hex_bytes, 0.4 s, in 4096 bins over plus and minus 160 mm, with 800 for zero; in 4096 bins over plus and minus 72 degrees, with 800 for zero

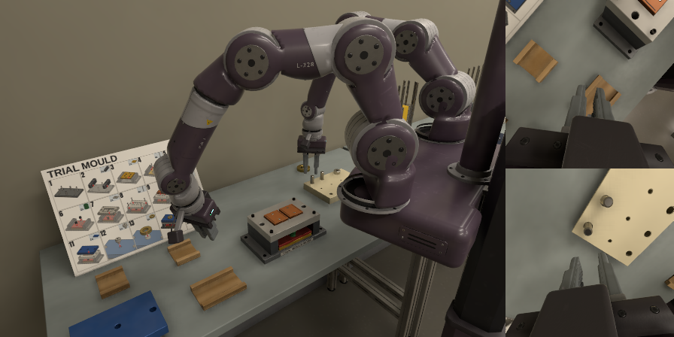R 183 543 1075, 0 100 -1, 98 0 -22, 26. L -131 495 664, 18 91 37, 90 0 -44, 14. Base. Camera 644, -2 44 90, 100 5 0

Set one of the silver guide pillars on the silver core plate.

9708448B07F7804771B9A806800801800800800D8F800800800
